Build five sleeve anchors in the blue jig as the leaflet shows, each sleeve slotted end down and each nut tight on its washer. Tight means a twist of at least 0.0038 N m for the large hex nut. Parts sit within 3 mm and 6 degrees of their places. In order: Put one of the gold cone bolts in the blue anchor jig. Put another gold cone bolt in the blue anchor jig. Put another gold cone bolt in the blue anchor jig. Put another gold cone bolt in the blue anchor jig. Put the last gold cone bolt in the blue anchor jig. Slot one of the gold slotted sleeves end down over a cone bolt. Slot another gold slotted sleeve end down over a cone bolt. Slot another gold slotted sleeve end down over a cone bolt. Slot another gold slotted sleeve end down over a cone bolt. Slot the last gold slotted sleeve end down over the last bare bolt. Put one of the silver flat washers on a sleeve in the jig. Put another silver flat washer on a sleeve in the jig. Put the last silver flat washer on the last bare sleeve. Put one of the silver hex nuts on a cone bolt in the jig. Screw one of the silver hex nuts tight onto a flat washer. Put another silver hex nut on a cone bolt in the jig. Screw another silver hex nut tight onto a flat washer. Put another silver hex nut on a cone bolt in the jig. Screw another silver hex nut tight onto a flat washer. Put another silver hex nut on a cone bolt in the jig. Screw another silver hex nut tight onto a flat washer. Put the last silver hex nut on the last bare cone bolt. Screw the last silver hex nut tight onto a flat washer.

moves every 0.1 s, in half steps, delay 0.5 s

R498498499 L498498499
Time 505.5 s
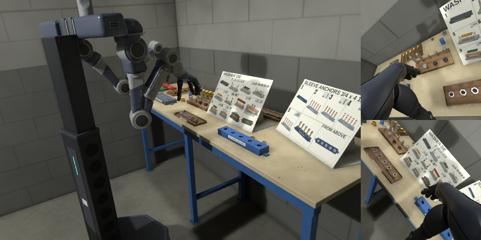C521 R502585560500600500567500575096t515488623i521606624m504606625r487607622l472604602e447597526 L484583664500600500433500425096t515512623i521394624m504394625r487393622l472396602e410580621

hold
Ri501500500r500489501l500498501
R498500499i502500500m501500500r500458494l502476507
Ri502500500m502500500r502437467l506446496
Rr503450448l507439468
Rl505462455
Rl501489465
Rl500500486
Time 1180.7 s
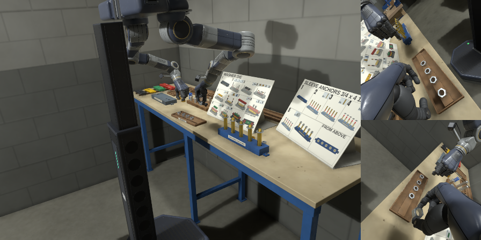C521 R523611612500600500437500578011t516528624i516563625m507545565r490541558l478540553e564529526 L493623666500600500452500587019t517477607i517429608m506457574r490460566l479461559e422542656

R508490480500472500500t502506499r500501499l500501499
R508492484498474500500
R506496488498484499500e498494509
hold
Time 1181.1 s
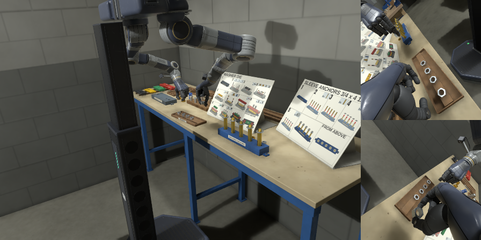C521 R525610609500600500423500564011t516528624i516563625m507545565r490541558l479540553e564530524 L492623666500600500452500587019t517477607i517429608m506457574r490460566l479461559e422542657

R500498498500500500500
hold
R499498496500498500500
R504494489500488500500
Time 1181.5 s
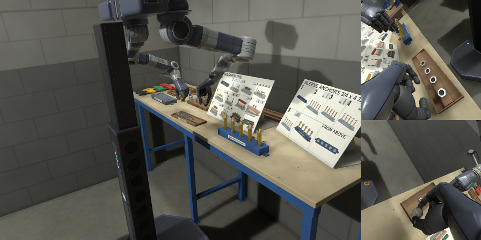C521 R527608605500600500412500548011t517528624i516563625m507545565r490542557l478541552e563532524 L492623666500600500452500587019t517477607i517429608m506457574r490460566l479461559e422542657

R508492484500478500500
R510490481500474500500
R510490479500472500500t499506499
R511492479500472500500e500490508
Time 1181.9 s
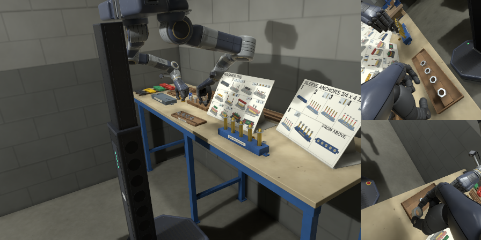C521 R527608605500600500412500547011t517528624i516563625m507545565r490542557l478541552e563531525 L492623666500600500452500587019t517477607i517429608m506457574r490460566l479461559e422542657

R514494474500476500500
R519494467500478500500
R524494462500480500500
R528496452500482500500e510492479
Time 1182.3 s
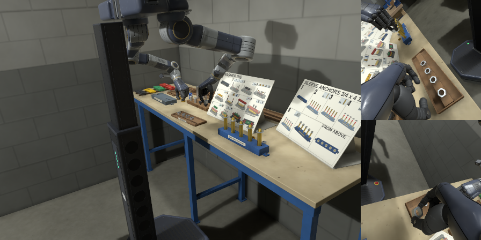C521 R529606602500600500405500532011t517528624i516563625m507545565r490542557l478541552e563531525 L492623666500600500452500587019t517477607i517429608m506457574r490460566l479461559e422542657

R531498448500484500500
R532500445500486500500
R534502443500488500500
R534500443498486499500e509492469
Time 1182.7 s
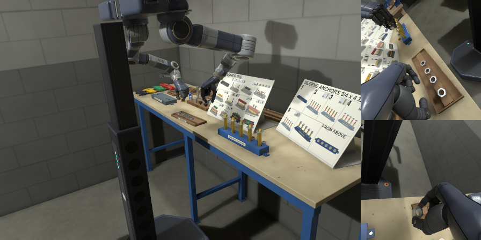C521 R534605595500600500401500512011t516528624i516563625m507545565r490542557l478541552e564530524 L492623666500600500452500587019t517477607i517429608m506457574r490460566l479461559e422542657

R534500443498486499500 Le505494505
R536500444500488500500
R536500444500488500500
R534500443498486500500e506492472
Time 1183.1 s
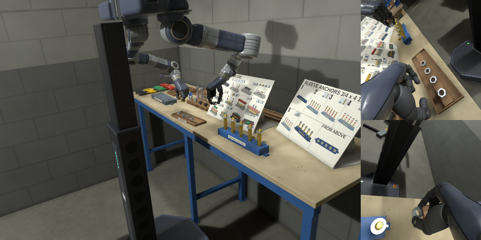C521 R540605585500600501400500502011t516528624i516563625m507545565r490542557l478541552e566529518 L492623666500600500452500587019t517477607i517429608m506457574r490460566l479461559e422542657

R534500443500486500500
R534500445500486500500
R536500442500486500500e502488475
R536502442498488500500
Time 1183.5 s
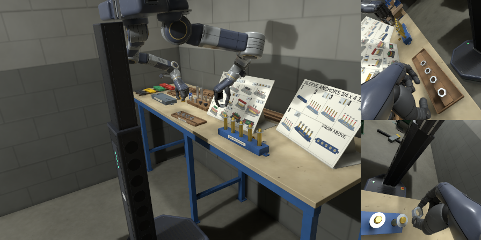C521 R548605573500600500400501492011t516528624i516563625m507545565r490542557l478541552e568527509 L492623666500600500452500587019t517477607i517429608m506457574r490460566l479461559e422541657

R532502445498488500500
R528502452500488500500
R525502459500490498500e501492485
R521506466500492498500
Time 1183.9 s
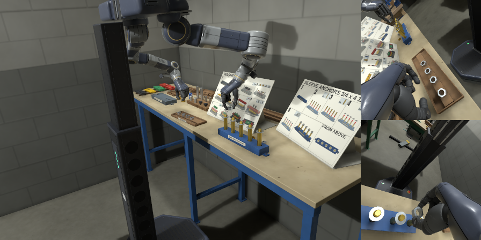C521 R556606561500600500402500481010t516528624i516563625m507545565r490542557l478541552e568526502 L492623666500600500452500587019t517477607i517429608m506457574r490460566l479461559e422541657

R514508474500494500500
R507508484
R502508491
R499506496
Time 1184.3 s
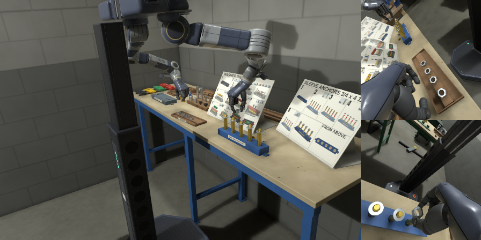C521 R563606550500600500404500472010t516528624i516563625m507545565r490542557l478541552e568524496 L493623666500600500452500587019t517477607i517429608m506457574r490460566l479461559e422541657

R498504499
hold
hold
hold
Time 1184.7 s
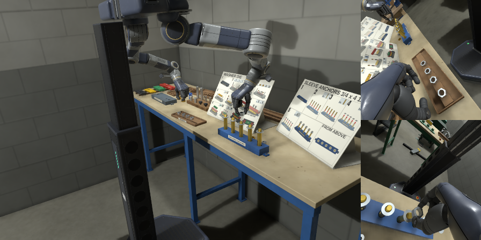C521 R566608545500600500405500469010t516528624i516563625m507545565r490542557l478541552e568524493 L493623666500600500452500587019t517477607i517429608m506457574r490460566l479461559e422541657

hold
R500502498
R500504498
R498508499
R498510499
R498512499
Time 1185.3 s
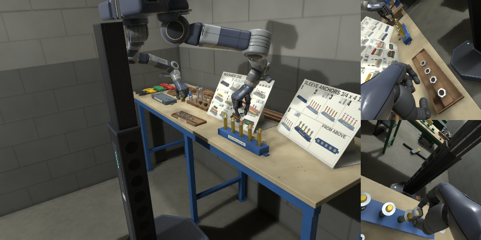C521 R566609545500600500405500469010t516528624i516563625m507545565r490542557l478541552e568525493 L492623666500600500452500587019t517477607i517429608m506457574r490460566l479461559e422541657

R498514499
R498514499
R498510499e500500510
R498508499
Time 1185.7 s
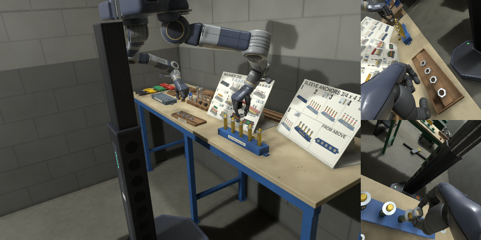C521 R566610546500600500405500469010t516528624i516563625m507545565r490542557l478541552e568525494 L493623666500600500452500587019t517477607i517429608m506457574r490460566l479461559e422541657

R498506499
R497506497
R499504496
hold
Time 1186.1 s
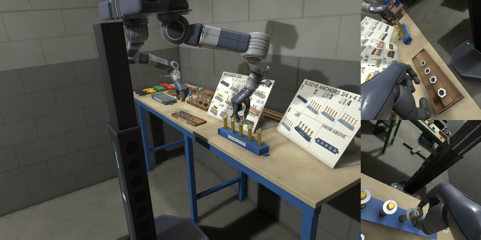C521 R566614546500600500405500469010t516528624i516563625m507545565r490542557l478541552e568527495 L492623666500600500452500587019t517477607i517429608m506457574r490460566l479461559e422541657

R500500498
R498500499
R498500499
hold
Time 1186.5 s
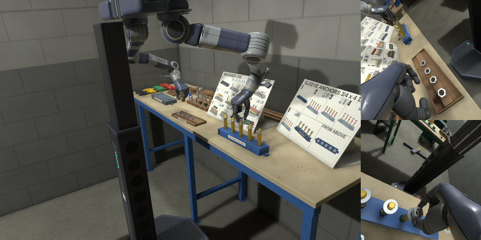C521 R566615546500600500405500469010t516528624i516563625m507545565r490542557l478541552e567528496 L493623666500600500452500587019t517477607i517429608m506457574r490460566l479461559e422541657

hold
hold
hold
R500500498
R500502498
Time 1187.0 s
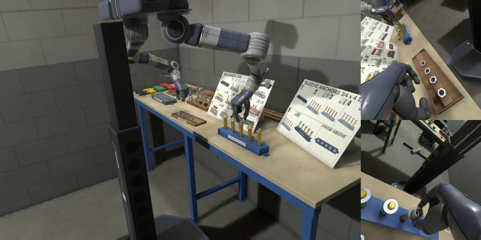C521 R566616546500600500405500469011t516528625i516563625m507545565r490542557l478541552e567528496 L492623666500600500452500587019t517477607i517429608m506457574r490460566l479461559e422541657

hold
R497502497
hold
R499502496
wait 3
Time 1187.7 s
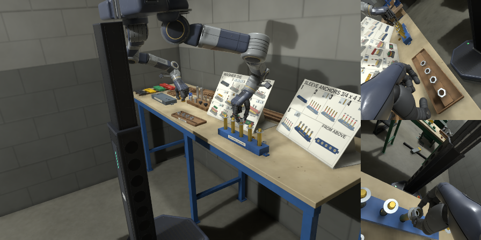C521 R566616546500600500405500469011t516528625i516563625m507545565r490542557l478541552e567528496 L492623666500600500452500587019t517477607i517429608m506457574r490460566l479461559e422541657

R500502498500518500500
R500502498500540500500
R499502496500556500500e492510457
R499502496502564500500
R499502496502572500500e481512435
R497502497500578500500
